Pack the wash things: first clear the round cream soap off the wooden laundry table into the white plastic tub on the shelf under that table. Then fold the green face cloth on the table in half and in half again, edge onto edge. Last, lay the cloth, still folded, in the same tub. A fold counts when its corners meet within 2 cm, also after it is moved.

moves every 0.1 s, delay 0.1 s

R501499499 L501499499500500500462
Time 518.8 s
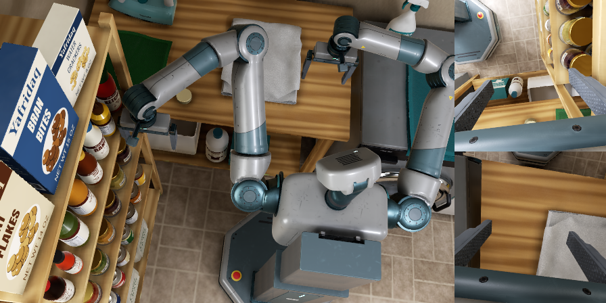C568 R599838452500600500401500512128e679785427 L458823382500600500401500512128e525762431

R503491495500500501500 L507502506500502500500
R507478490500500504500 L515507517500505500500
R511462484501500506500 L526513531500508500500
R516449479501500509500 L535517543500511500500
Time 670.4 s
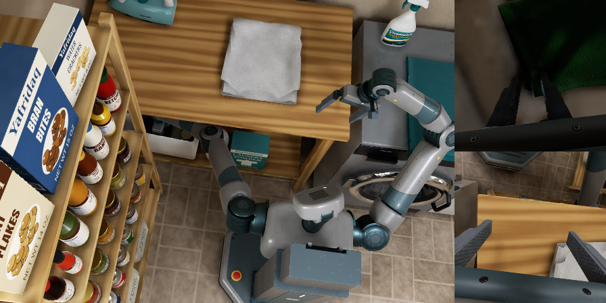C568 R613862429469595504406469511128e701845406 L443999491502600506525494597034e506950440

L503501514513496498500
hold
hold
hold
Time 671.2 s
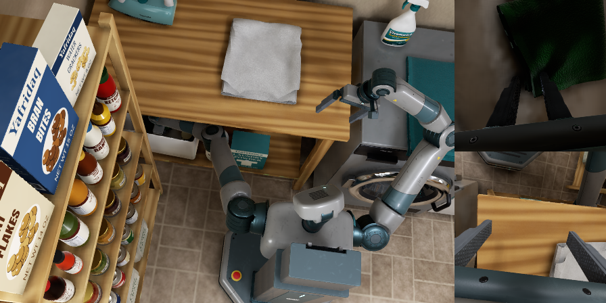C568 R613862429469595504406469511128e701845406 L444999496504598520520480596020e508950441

hold
hold
hold
hold
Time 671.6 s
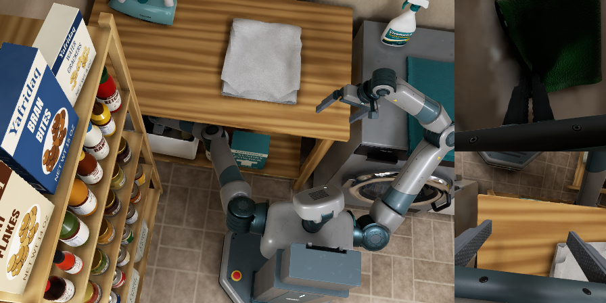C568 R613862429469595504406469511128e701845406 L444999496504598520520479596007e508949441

L500493499498500500500
L500484500497500501500
L502475503494498501500
L505471506493496501500
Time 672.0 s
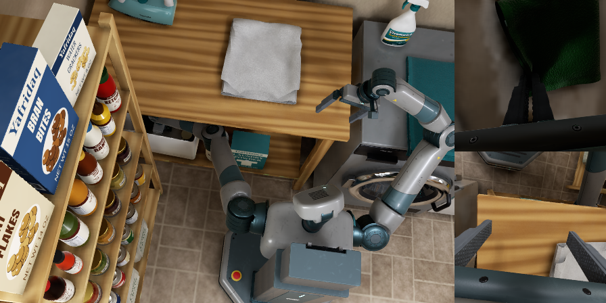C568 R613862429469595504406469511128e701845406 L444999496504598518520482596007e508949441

L510477508492494501500
L514489507493492501500
L515504505494493501500
L513515502496494500500
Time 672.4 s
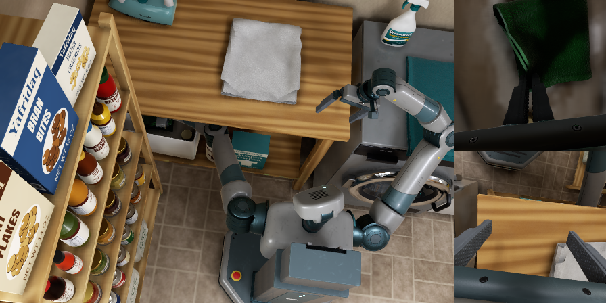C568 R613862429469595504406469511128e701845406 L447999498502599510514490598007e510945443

L508519499
L504517498499498500500
L501511498
L501505499
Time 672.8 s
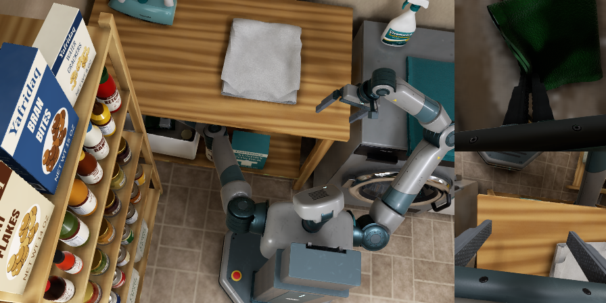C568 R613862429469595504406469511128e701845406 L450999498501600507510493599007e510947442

hold
hold
hold
L500489500499500500500
